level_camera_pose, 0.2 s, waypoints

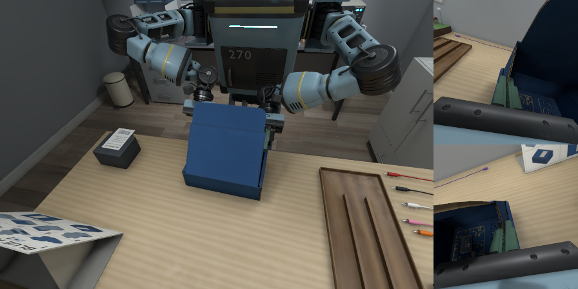R -103 468 521, -22 62 -75, -95 3 31, 2. L 114 473 464, -23 27 -93, -97 -3 23, 2. Base. Camera 602, -5 70 72, 100 7 0
R474617380478562425405503531002 L529618366477527407403497523002 B500500500

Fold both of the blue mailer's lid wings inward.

R475619381477558422405504531003 L529620367477522405403496523003
